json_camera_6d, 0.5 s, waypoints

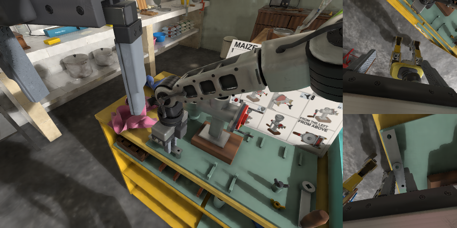R -3 102 517, -1 75 67, 58 -54 61, 21. L -95 -21 174, 0 74 67, 98 12 -13, 110. Base. Camera 470, 0 -74 -67
{"right": {"position": [-0.003, 0.102, 0.517], "rotation": [-0.814, -0.392, 0.429, 0.581, -0.539, 0.610], "gripper": 0.021}, "left": {"position": [-0.095, -0.021, 0.174], "rotation": [0.180, -0.660, 0.729, 0.984, 0.121, -0.134], "gripper": 0.110}, "base": [0.000, 0.000, 0.000]}

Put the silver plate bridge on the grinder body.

{"right": {"position": [0.003, 0.074, 0.489], "rotation": [-0.766, -0.486, 0.421, 0.639, -0.502, 0.582], "gripper": 0.001}, "left": {"position": [-0.095, -0.021, 0.174], "rotation": [0.180, -0.661, 0.729, 0.984, 0.121, -0.134], "gripper": 0.110}, "base": [0.000, 0.000, 0.000]}
